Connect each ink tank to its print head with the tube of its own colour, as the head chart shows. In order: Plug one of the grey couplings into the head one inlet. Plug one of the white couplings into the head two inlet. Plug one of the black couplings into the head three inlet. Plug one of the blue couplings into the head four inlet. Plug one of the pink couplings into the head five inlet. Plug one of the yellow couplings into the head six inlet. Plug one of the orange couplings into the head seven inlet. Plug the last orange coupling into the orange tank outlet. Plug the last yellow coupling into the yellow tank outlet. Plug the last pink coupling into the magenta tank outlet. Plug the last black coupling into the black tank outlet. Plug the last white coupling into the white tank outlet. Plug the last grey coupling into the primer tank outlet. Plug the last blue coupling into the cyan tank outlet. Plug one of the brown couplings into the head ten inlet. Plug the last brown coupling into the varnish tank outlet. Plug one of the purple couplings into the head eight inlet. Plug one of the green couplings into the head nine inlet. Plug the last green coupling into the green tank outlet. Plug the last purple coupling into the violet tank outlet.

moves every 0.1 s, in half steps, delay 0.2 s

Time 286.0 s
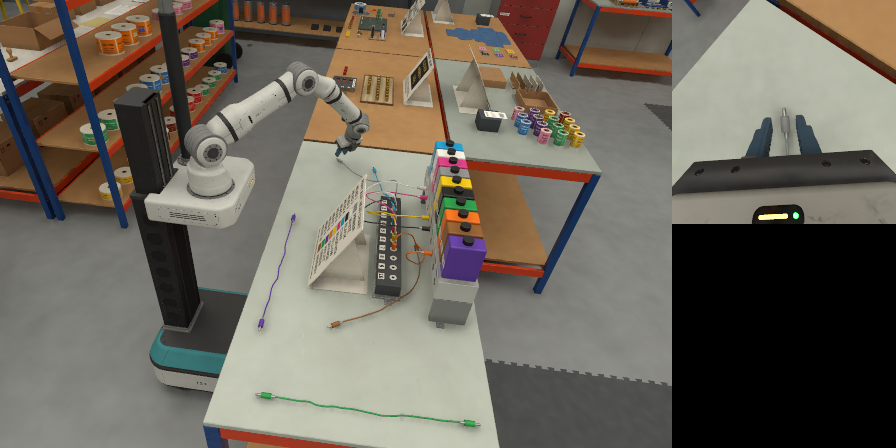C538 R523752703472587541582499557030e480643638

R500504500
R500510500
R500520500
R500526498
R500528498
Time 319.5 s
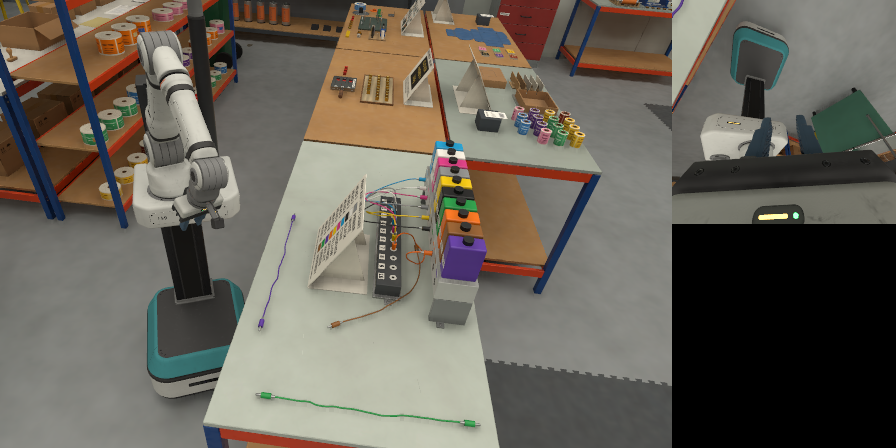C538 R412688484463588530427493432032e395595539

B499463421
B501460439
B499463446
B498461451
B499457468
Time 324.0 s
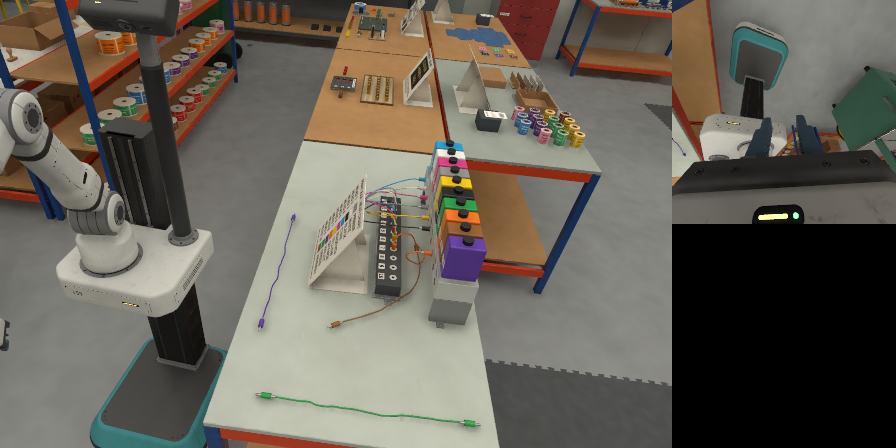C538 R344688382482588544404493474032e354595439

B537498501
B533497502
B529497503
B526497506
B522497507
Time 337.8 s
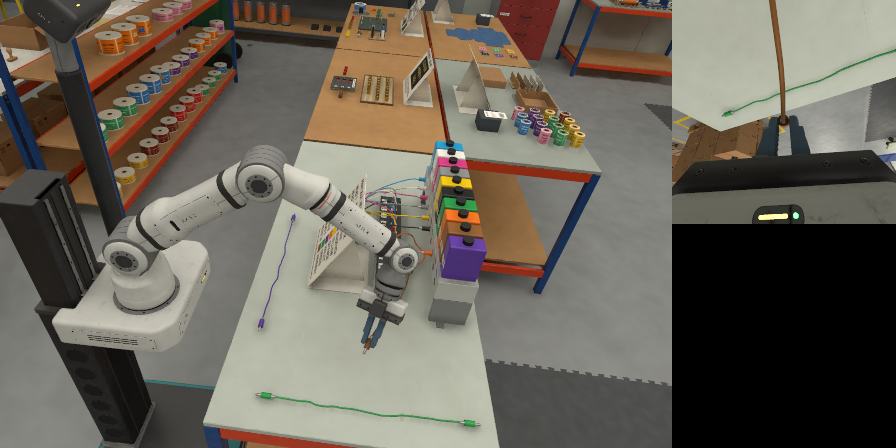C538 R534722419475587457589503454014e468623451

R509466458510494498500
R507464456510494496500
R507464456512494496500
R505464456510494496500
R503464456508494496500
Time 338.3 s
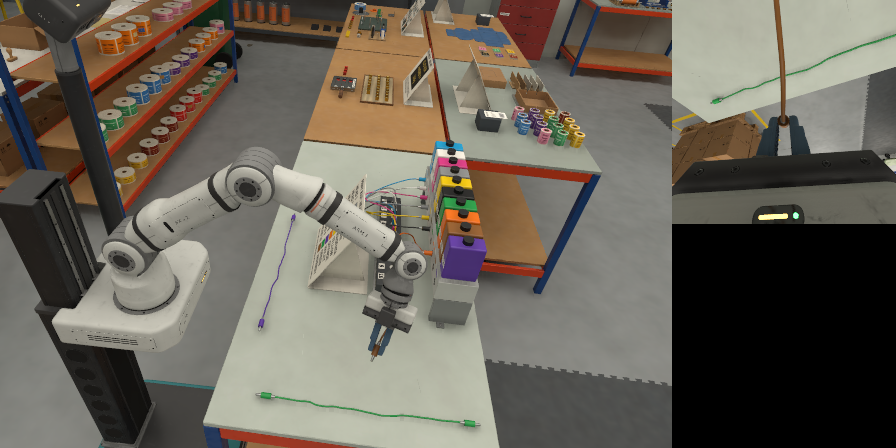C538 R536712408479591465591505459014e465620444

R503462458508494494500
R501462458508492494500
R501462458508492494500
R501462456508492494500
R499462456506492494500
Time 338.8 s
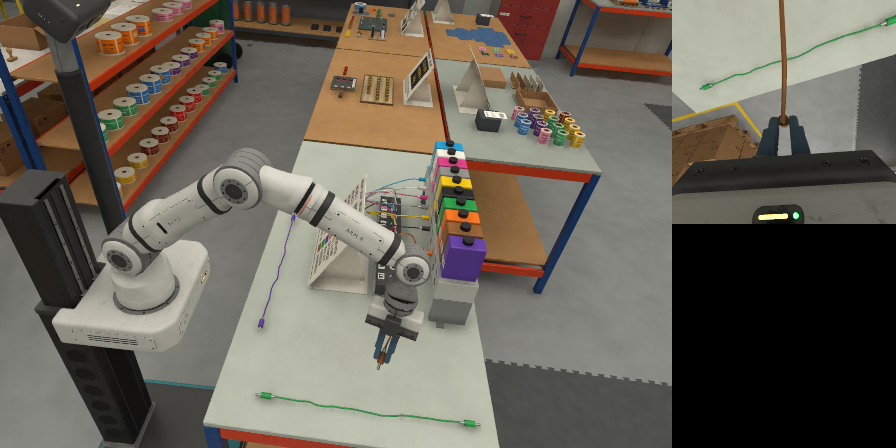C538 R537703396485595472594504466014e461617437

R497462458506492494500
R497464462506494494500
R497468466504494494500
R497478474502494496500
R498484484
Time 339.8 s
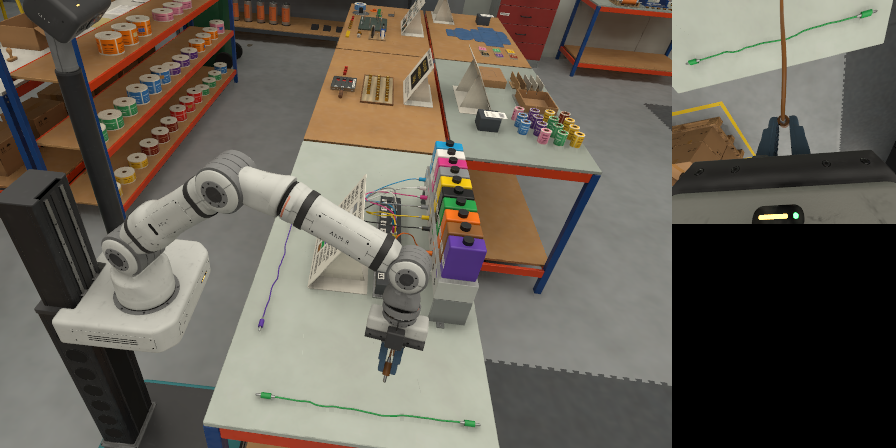C538 R536690382494597478597500474014e456615431

R491510520508498498500
R483516537514498496500
R476522555520498497500
R468522565524498495500
R466524569526500495500
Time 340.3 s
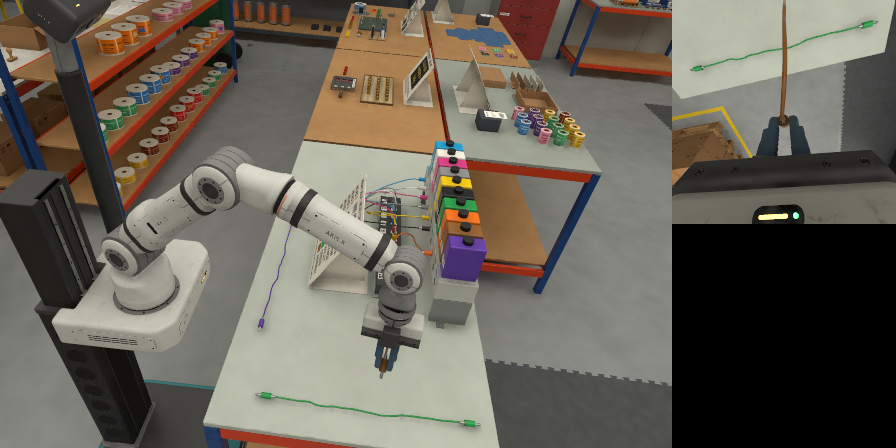C538 R534693388496599485597500475014e452611432

R462522571526500495500
R460522573526502495500
R458520573524504493500
R458518573524504493500
R468518573522504495500
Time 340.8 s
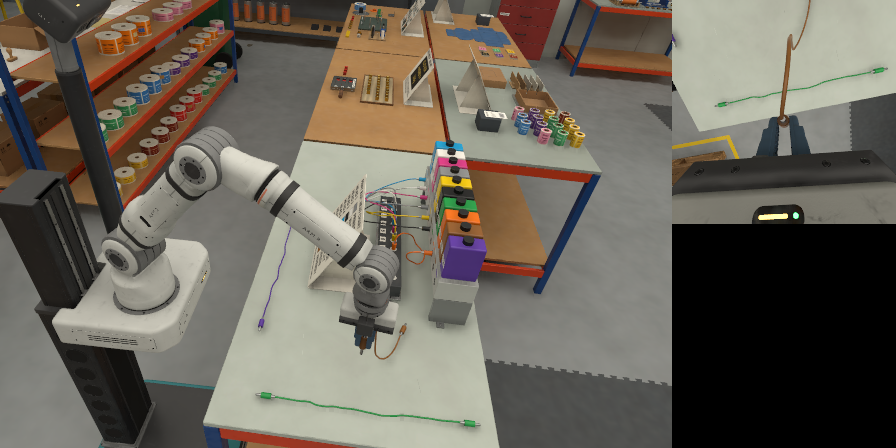C538 R524699407502600508597500475014e443603436

R484520574520502495500
R502522574518500497500
R514522574518498497500
R520522575516496497500
R522522575516494495500
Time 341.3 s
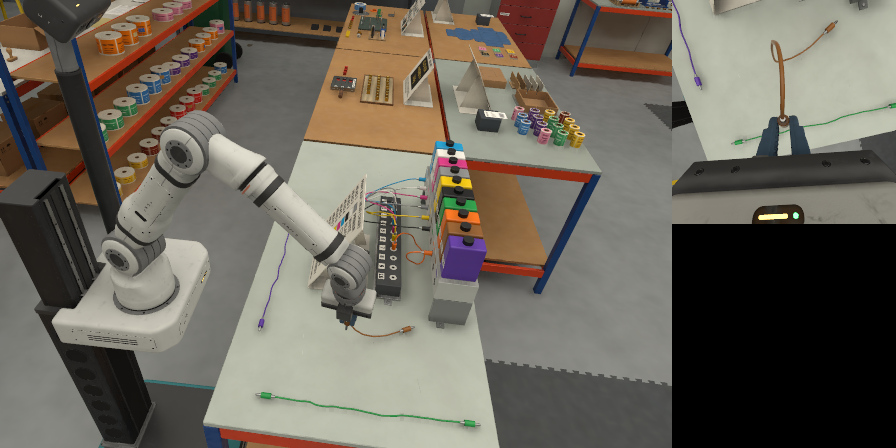C538 R520704425507597525596500473014e441600439

R522524577516494495500
R520526577516496497500
R518524577514498496500
R516522579514496496500
R516522579514496496500
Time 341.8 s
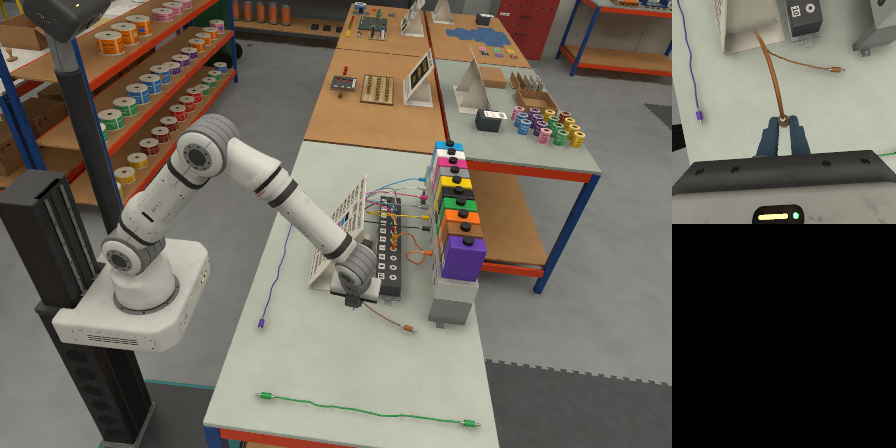C538 R526712448509591540597500477014e448604444

R522524575514498498500
R530522567510498498500
R540518559508498498500
R548516556506496498500
R554518554504496498500
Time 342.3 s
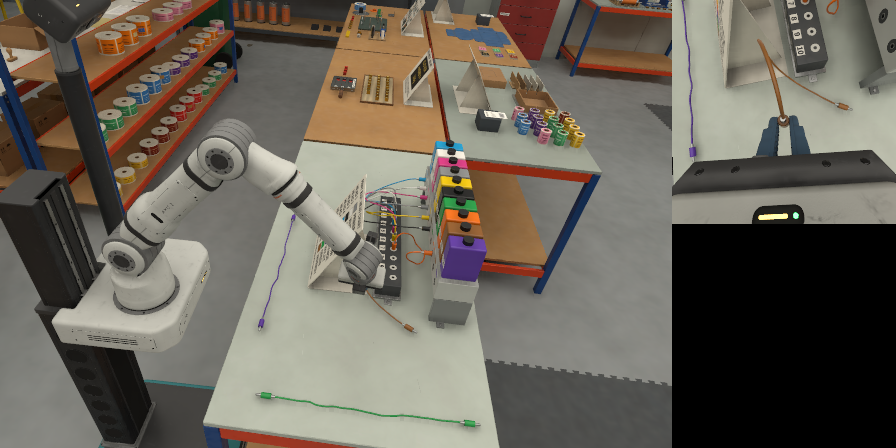C538 R533718468510586550598500480014e456610450

R556518556504496498500
R554518558
R552520562504498498500
R548522564504496498500
R544522563504496500500
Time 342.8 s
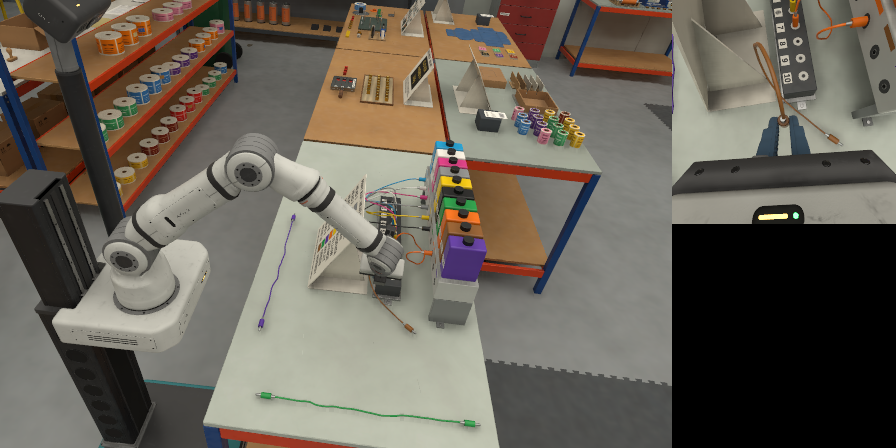C538 R548723483509584553599500483014e467621456

R540522565504496500500
R534528561504496498500
R528534555
R519540543
R511544530502500500500
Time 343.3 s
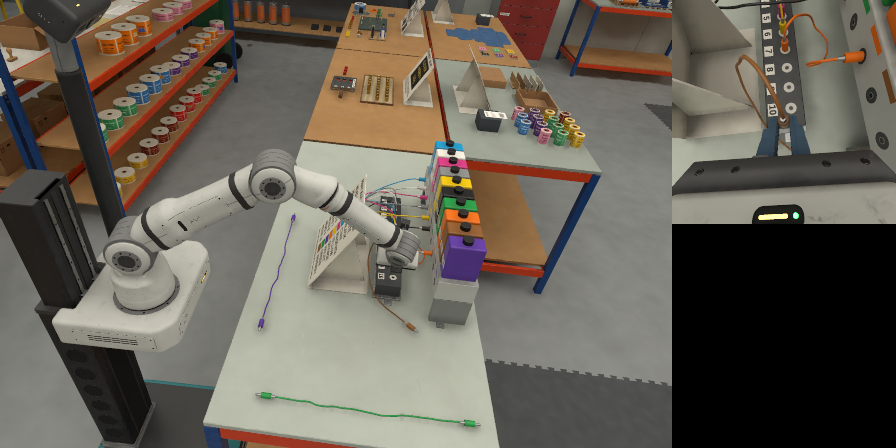C538 R559730500507582556599500488014e476634464

R505538518
R502526508
R500512502
hold
hold
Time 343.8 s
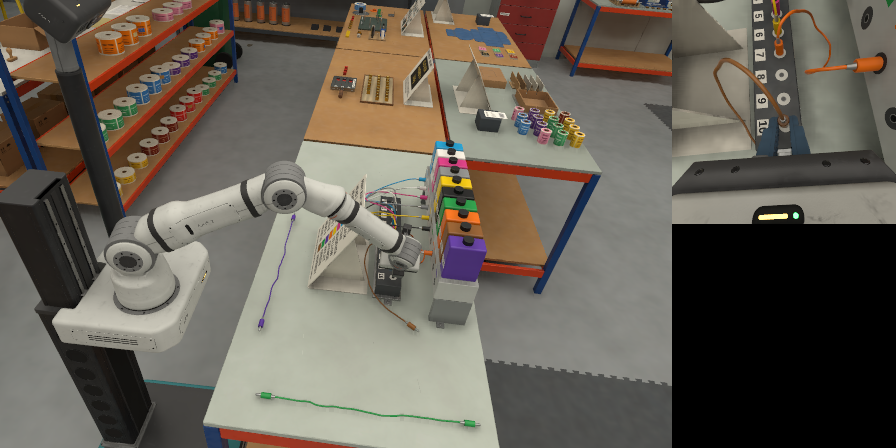C538 R561739506507582557599500488014e479641466

hold
R500502498
R500506498
R502508498
R500506498
R500506500
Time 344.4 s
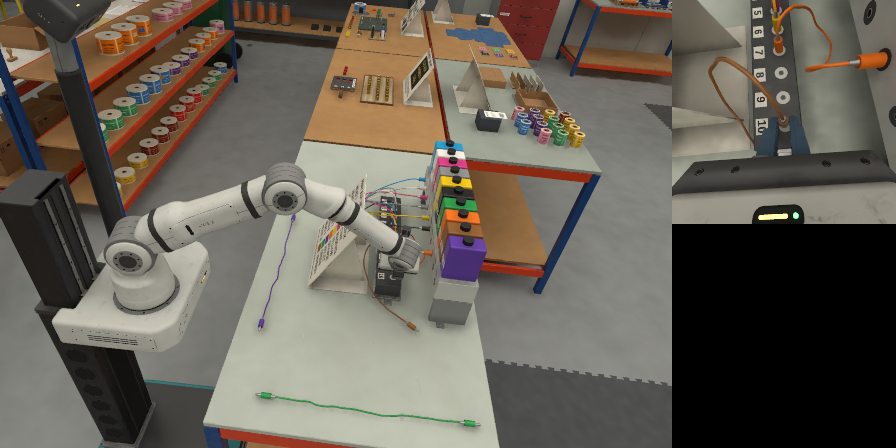C538 R562741506507582557599500488014e480642466

R500506500
R500506500
R500506500
R500506500
R500506500
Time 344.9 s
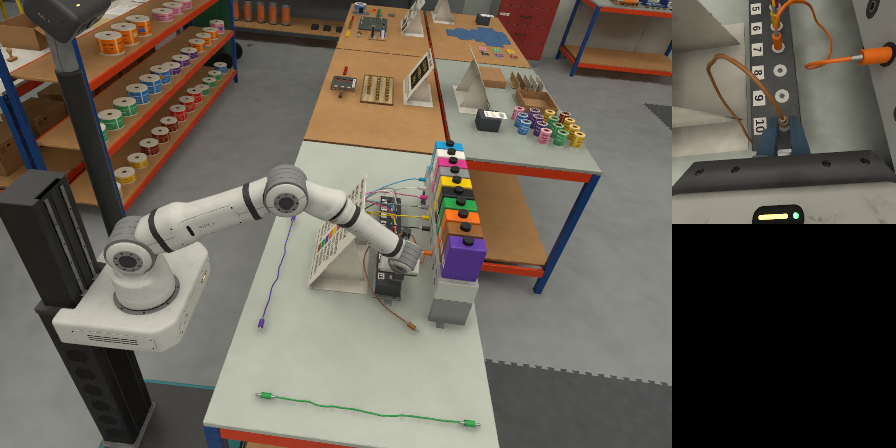C538 R562742506507582557599500488014e480643466

R500504500
R500506500
R500506500
R500508500
R500510500
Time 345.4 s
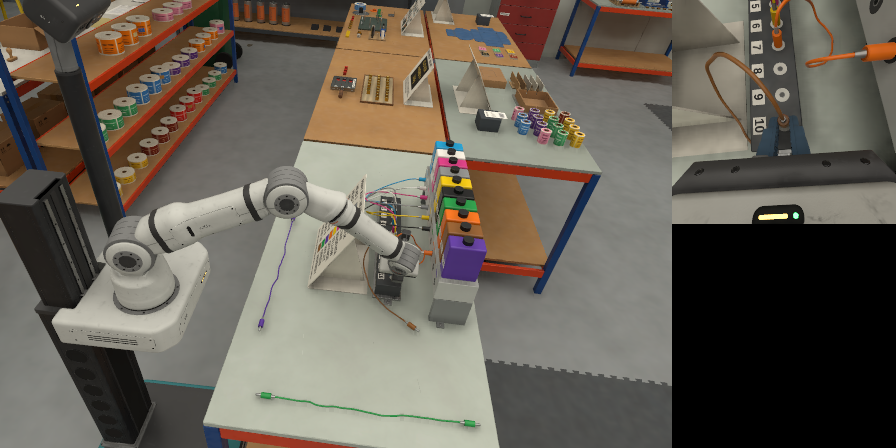C538 R562744506507582557599500488014e480644466

R500510500
R500508500
R500510500
R500512500
R500514500
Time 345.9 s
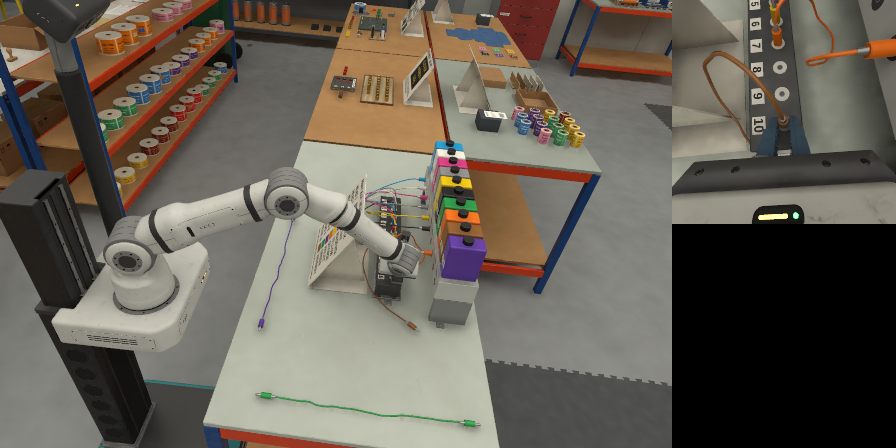C538 R562745506507582557599500488014e481645466

R500516500
R502518500
hold
hold
hold
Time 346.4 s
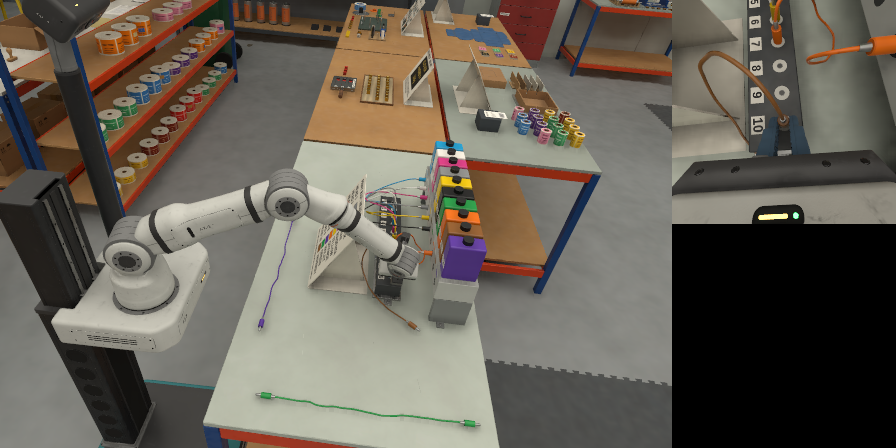C538 R562746506507581558599501488014e481646466

R500506500
R500502500
R500500500
R500496500
hold
hold
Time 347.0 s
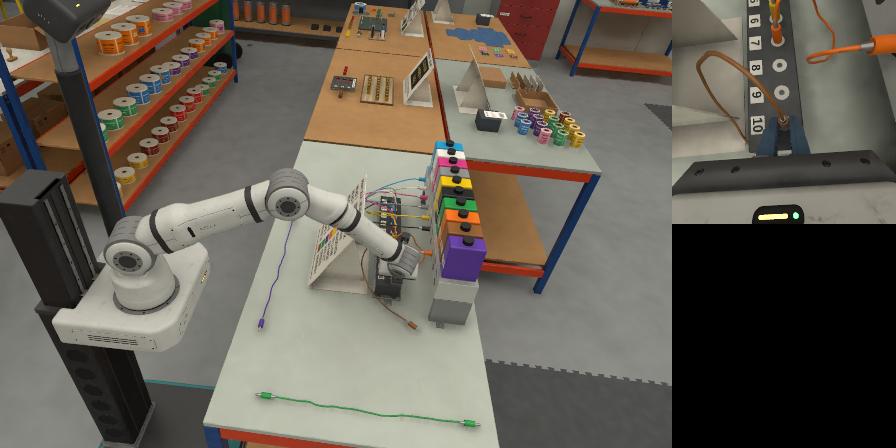C538 R562746506507582557599500488014e481645466

hold
R500496500500498498516
hold
R500496500500500500500
hold
hold
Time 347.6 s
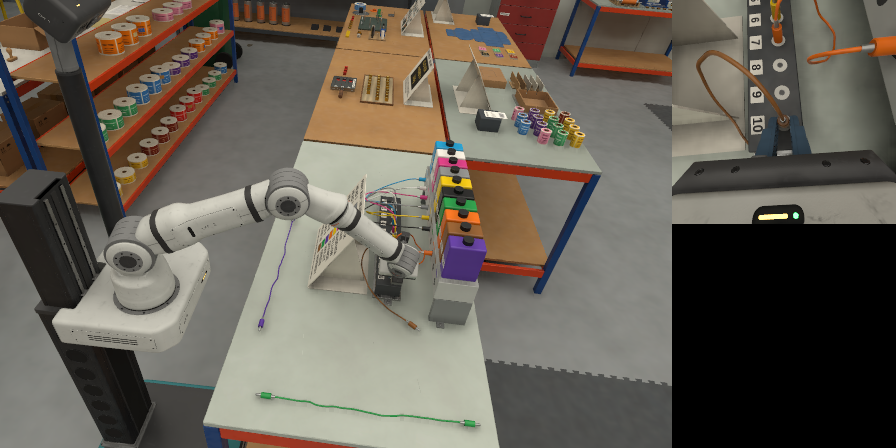C538 R562745506507582557599500488024e481645466

hold
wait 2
R500488494
R498474488
R497454478
R497440470500502500500
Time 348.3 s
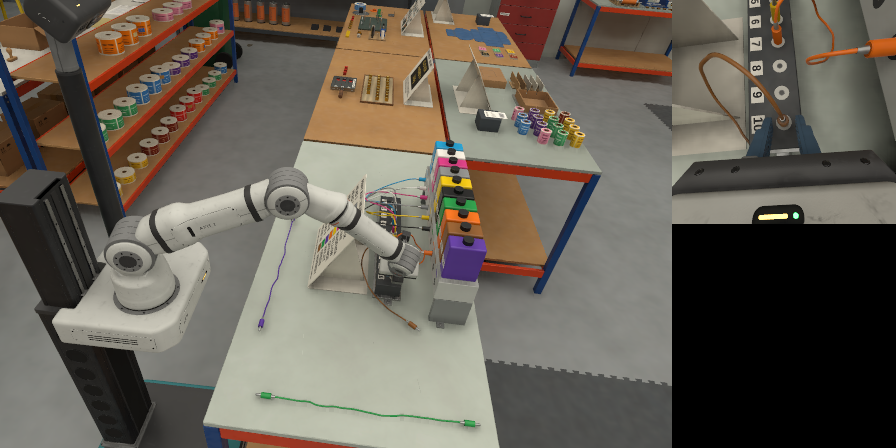C538 R562743505507582557599500488030e480643466

R495442468498506504500
R493456468494510510500
R493482472490516514500
R493506476486522516500
R495518478483526517500
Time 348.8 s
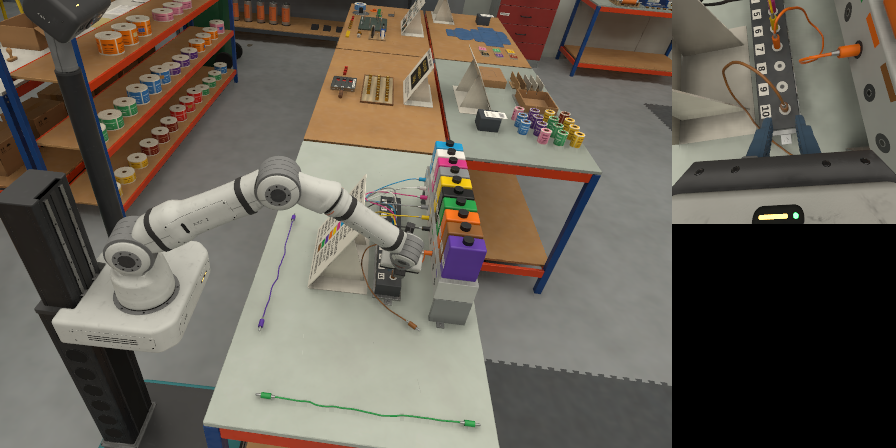C538 R560731496506585553598505480030e476635462

R495520478484528515500
R495520478484530513500
R495520478484530513500
R497520478484530513500
R499518476484532511500
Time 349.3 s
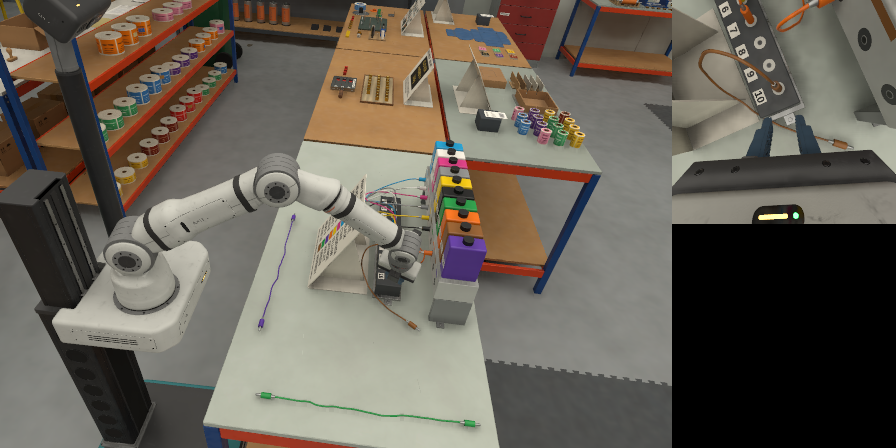C538 R559736490505592538588514454030e476634464

R499516476484532509500
R499514476484532507500
R501514478484532505500
R503512478484532503500
R503510478484534502500
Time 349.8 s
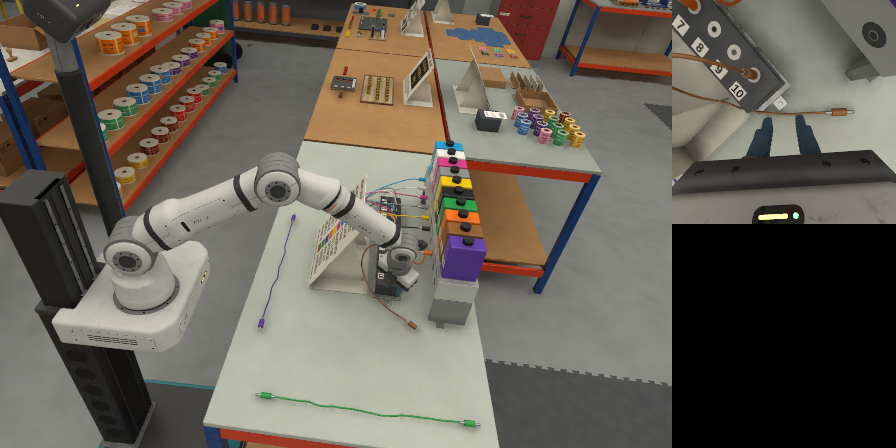C538 R558741484506597522568512428030e476634465

R505508476484534502500
R507508476486534500500
R507508478486534498500
R507506480486534496500
R509502480488534494500
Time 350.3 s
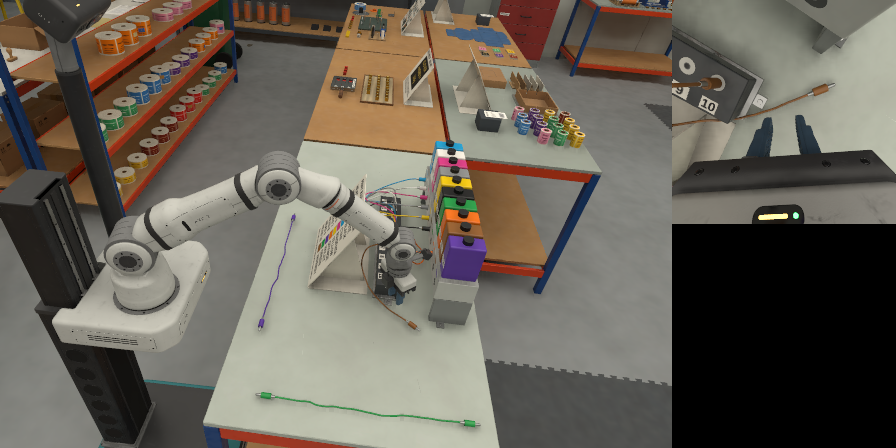C538 R560744477510599506542501409030e476635467

R511502480490534494500
R513502480490534492500
R513502482490534490500
R512500484490534488500
R512498484492534486500
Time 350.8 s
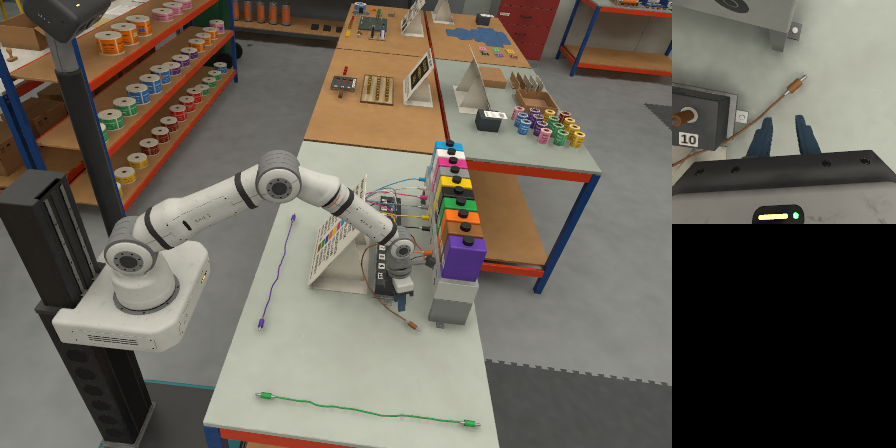C538 R563745472517598492511490401030e476635469

R514496486494534486500
R516494489497532484500
R516496491497532482500
R516496493499532480500
R518494495499532480500
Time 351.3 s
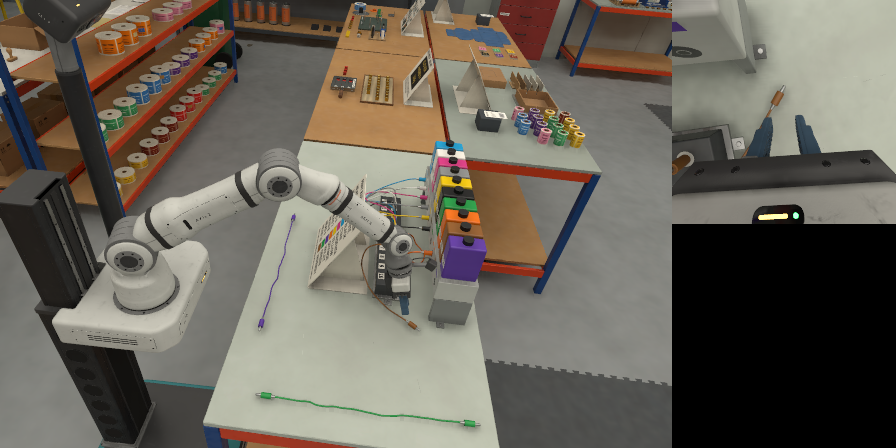C538 R567744468526595480478486404030e476635470

R520492497501530480500
R518494499503528478500
R518500499505526478500
R516510500505524482500
R512530502504516488500
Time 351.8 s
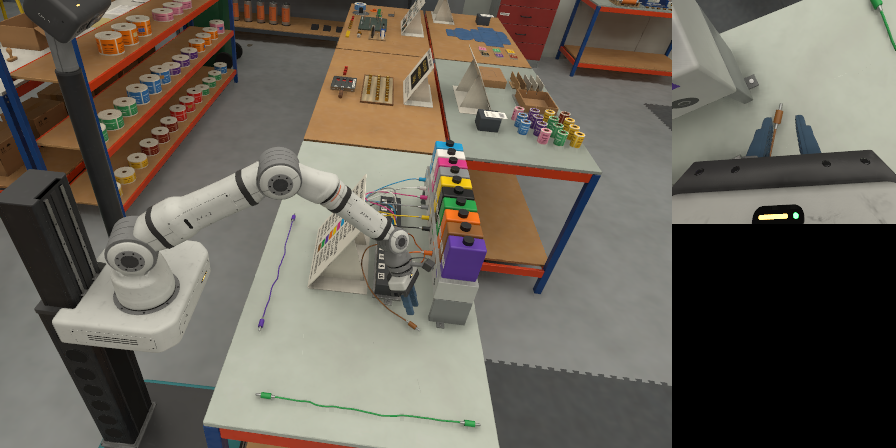C538 R571743468536589473453493412030e475635472

R506546502502510492500
R502544500
R500530502
R498514500
hold
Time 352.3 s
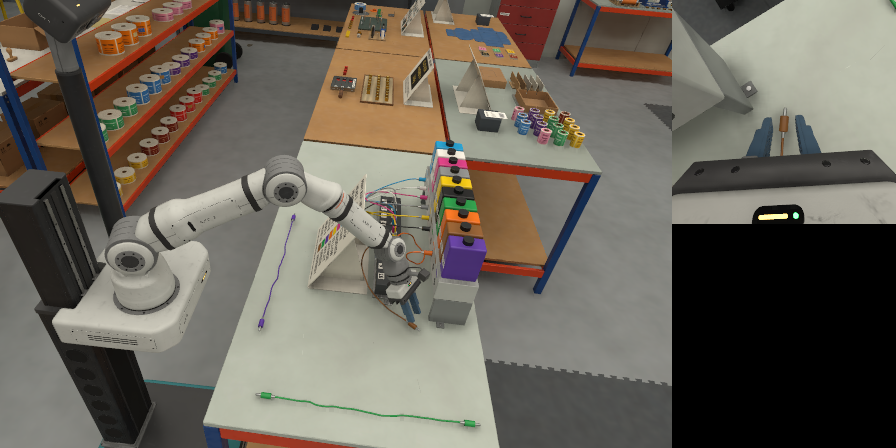C538 R574752468540587471443499418030e479642474

R500500500
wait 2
R500504500
R500510500500502500500
R502518500500506500500
R502524502502508498500
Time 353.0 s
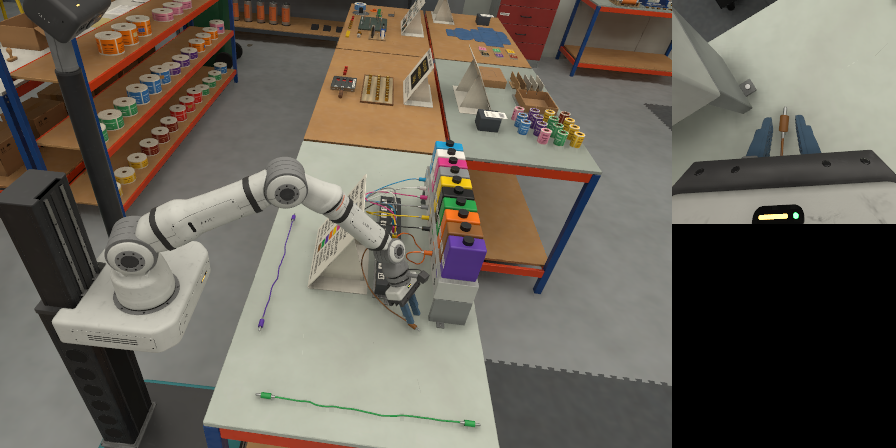C538 R574753468540587471443499418030e479643474

R500528502
R500528500500502500500
R500520500
R500512500
hold
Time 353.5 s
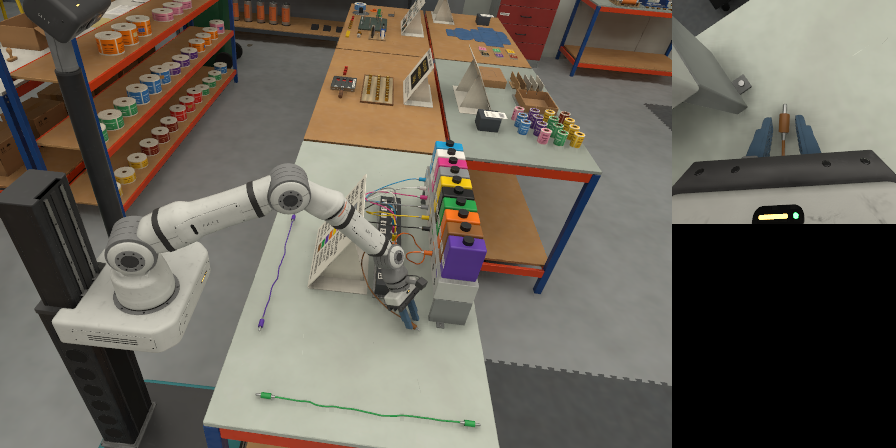C538 R574760468539587470439500421030e481648475

hold
R500502500500500500470
hold
hold
hold
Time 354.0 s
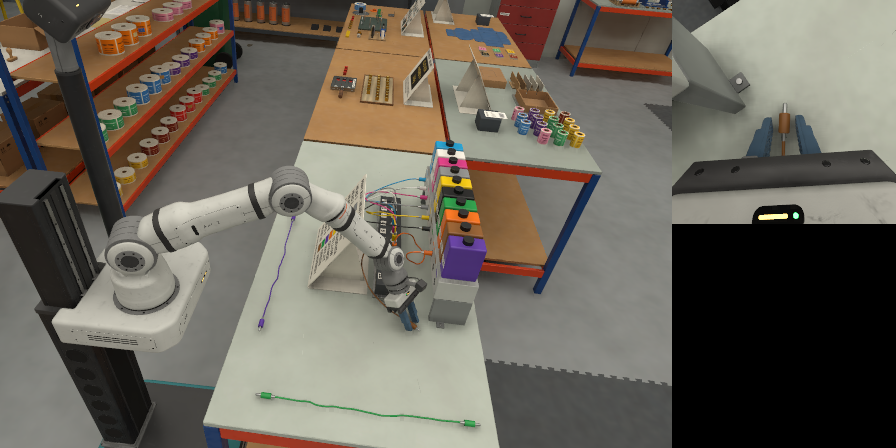C538 R574761468539587469439500421024e481649475

hold
hold
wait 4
R500492500
R500478500502496502500
R500456500502490504500
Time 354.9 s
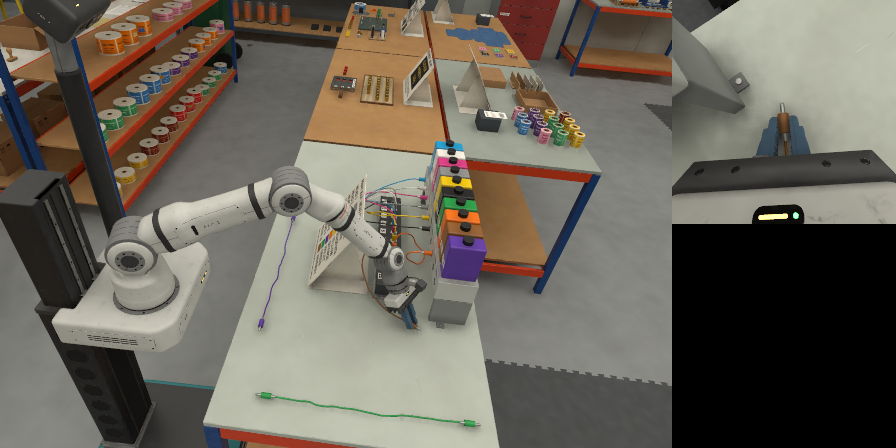C538 R574761468539587470439500421013e481649475

R500440504502486504500
R500432512502480504500
R499432520502474506500
R501434528502470504500
R501440536502468504500
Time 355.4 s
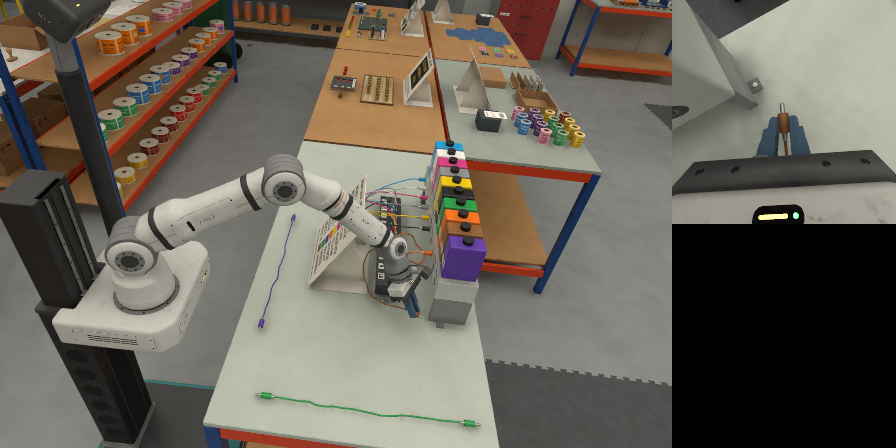C538 R574746471540589477452499412013e477637473

R505448546502468502500
R510456558502472500500
R514468572500476496500
R515478581500478494500
R515486581498484494500
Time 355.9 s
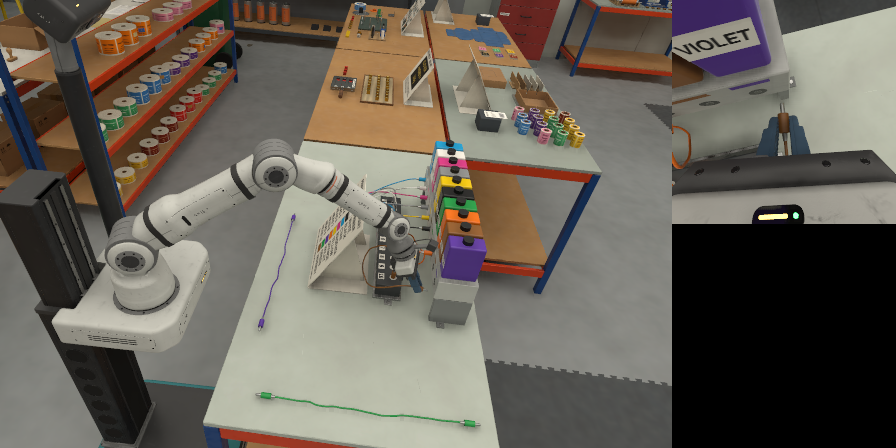C538 R576733485544589490478500403013e472631476

R512494570498490494500
R508498552500494494500
R507498532
R504498514500498498500
R500500504
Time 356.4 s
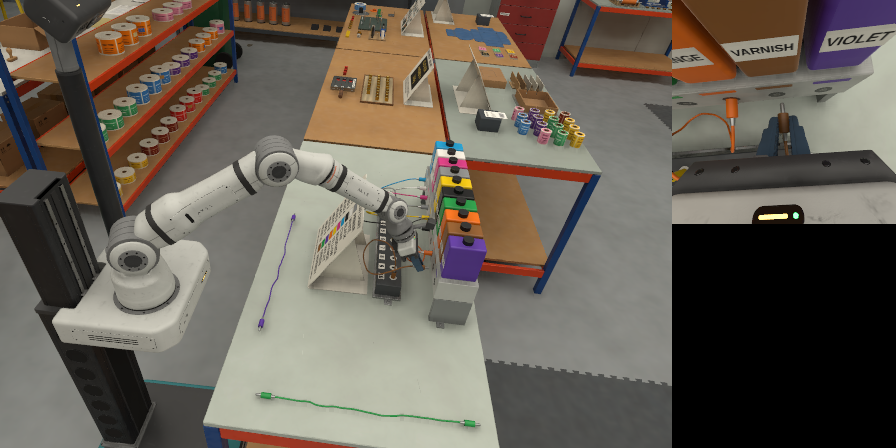C538 R580731501549587493487500401013e472634483

hold
hold
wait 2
R502500498
R506500496
R508500496
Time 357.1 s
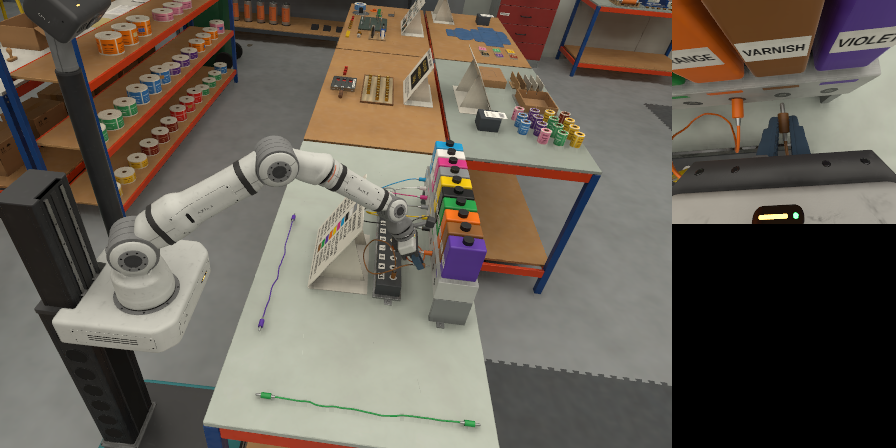C538 R580731501550587494487500401013e473634483

R508498498
R508498498
R506498498
R506498498
R506498500
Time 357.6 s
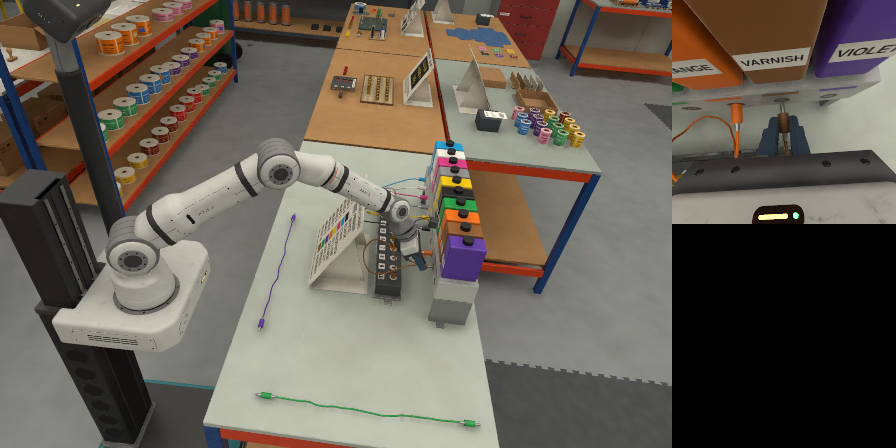C538 R582731501549587493487500401013e474636483

R506500500
R504500500
R504500500
R506500500
R508502498
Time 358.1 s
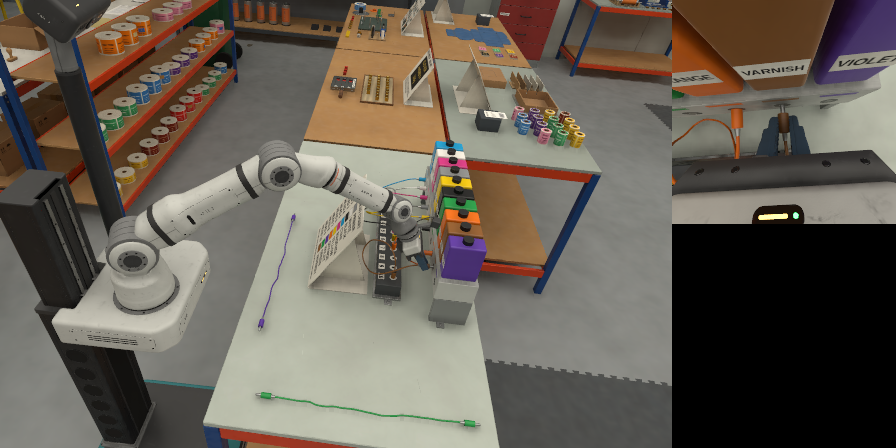C538 R583731501550587493487500401013e474637483

R508502498
R508502498
R508502498
R510502498
R512502498
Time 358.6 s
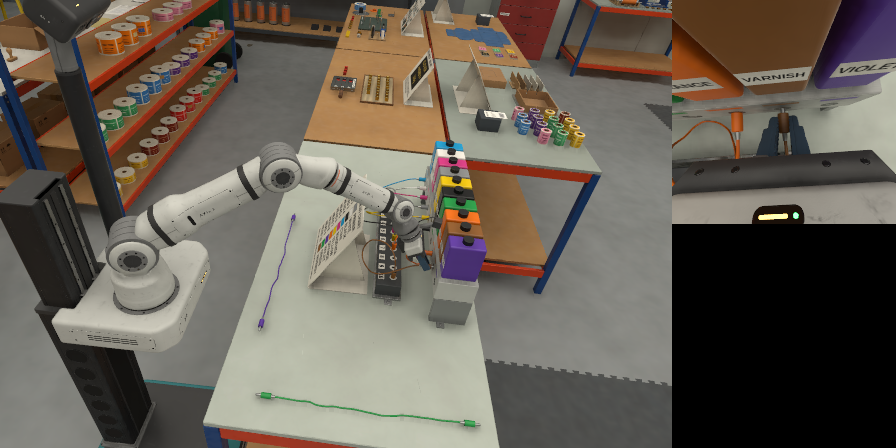C538 R584731501549587493488500401013e475638483

R512502498
R514502498
R514502498
R514502498
hold
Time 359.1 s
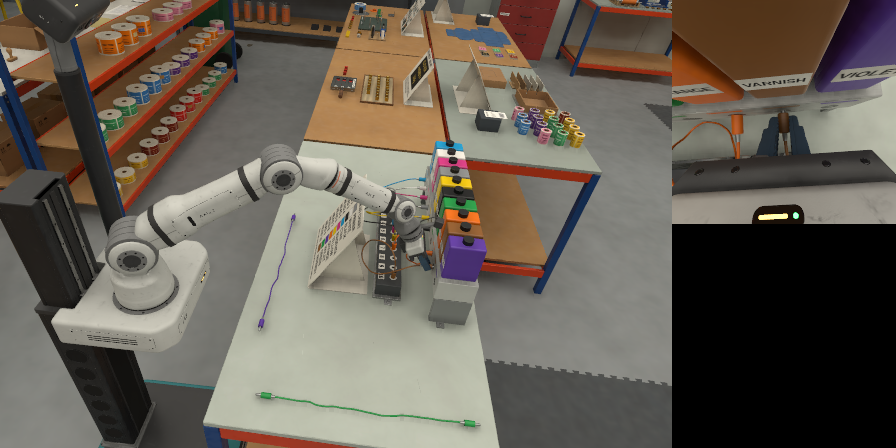C538 R586731500549587493487500401013e476640483

hold
R508502498
R504502500
R502502500
R500502500
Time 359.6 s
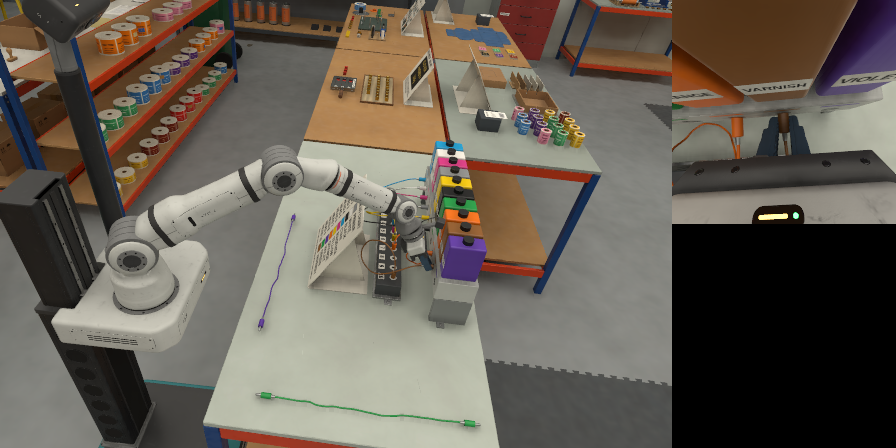C538 R586731500549587493487500401013e476640483

R498502500
hold
hold
R498502500500500500515
hold
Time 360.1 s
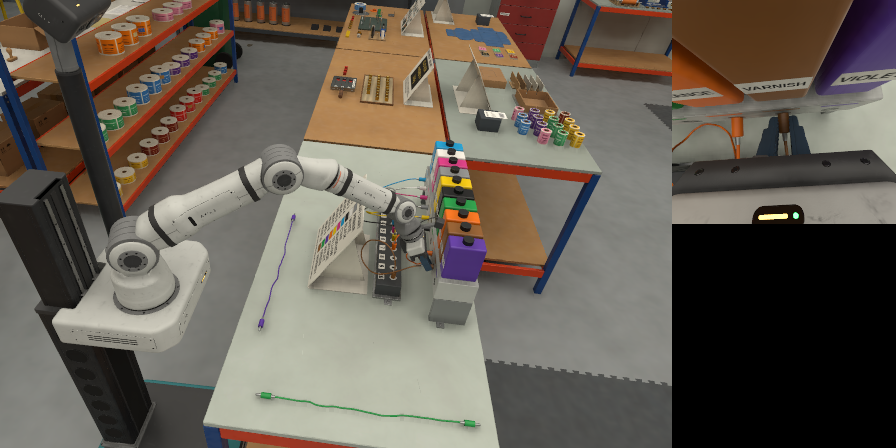C538 R586731500550586493487500401013e475639483

hold
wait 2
R500498500
hold
hold
R498488500500500502500
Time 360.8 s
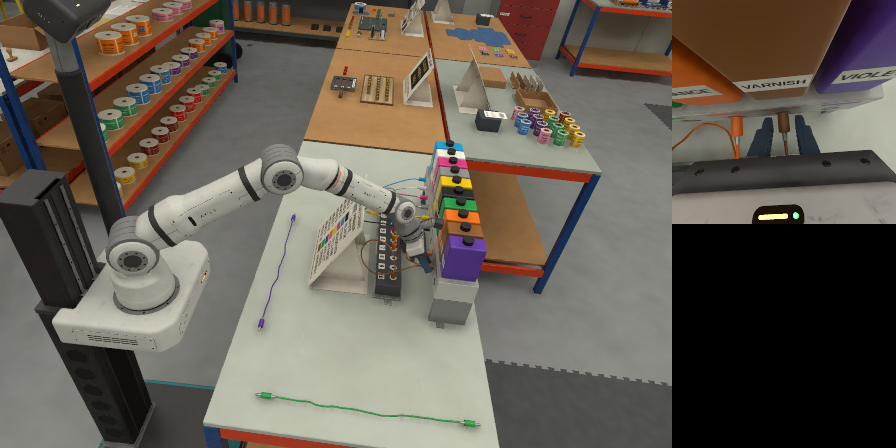C538 R586731500550586493487500401028e475639483

R494474498500502506500
R488460488502502510500
R485452474502502514500
R484448451501502518500
R482454435499500520500
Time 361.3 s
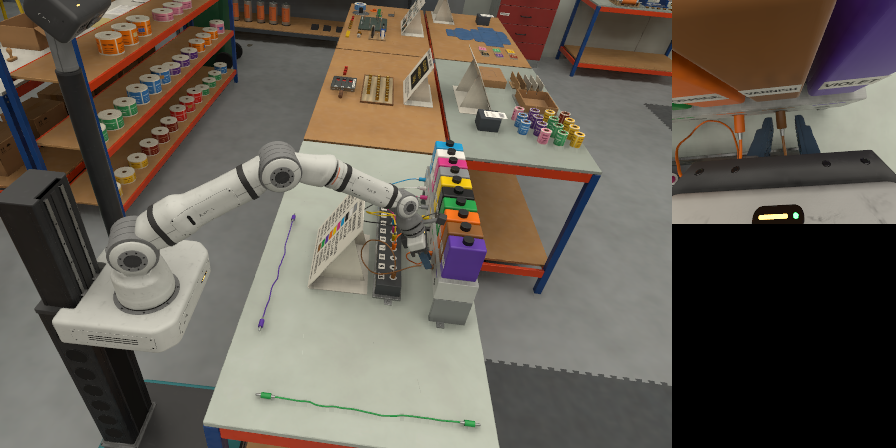C538 R584723498544590493486500401028e474635481

R472468425497500520500
R462484425495500520500
R450504426491498520500
R438522428487498518500
R430528432483498517500
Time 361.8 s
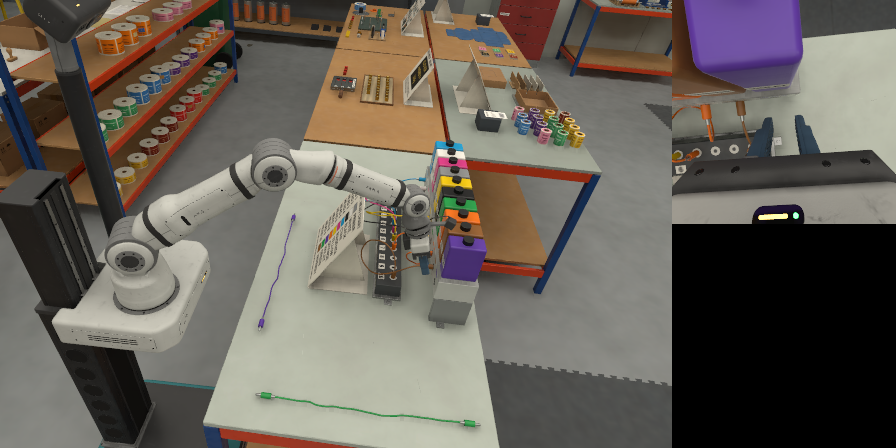C538 R575717479527596491487494401028e472629471

R426528436484498515500
R424528438484498515500
R422526438483498517500
R418524439483496517500
R416522441486496516500
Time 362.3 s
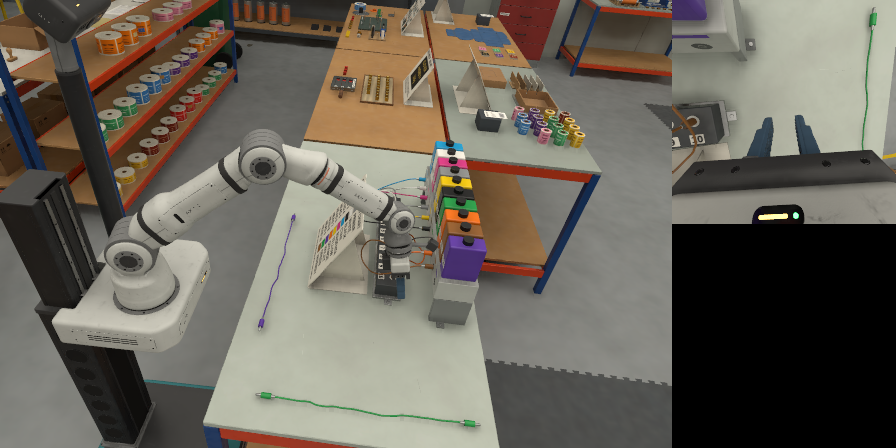C538 R554725461513597477492478403028e466621467

R416518447486496516500
R417516455487494518500
R421518474487488520500
R426520492489484520500
R434522514489480520500
